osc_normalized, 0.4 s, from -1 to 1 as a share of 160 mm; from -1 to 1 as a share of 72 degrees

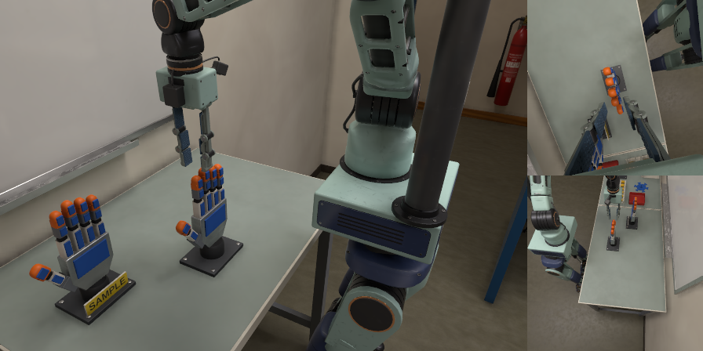R 352 185 281, 0 -5 -100, -100 -2 0, 38. Base. Camera -124 759 644, 42 -77 -48, -87 -49 1

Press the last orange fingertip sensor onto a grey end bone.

[0.012, -0.254, 0.467, 0.028, 0.003, 0.000, -0.25, 0.000, 0.000, 0.000]
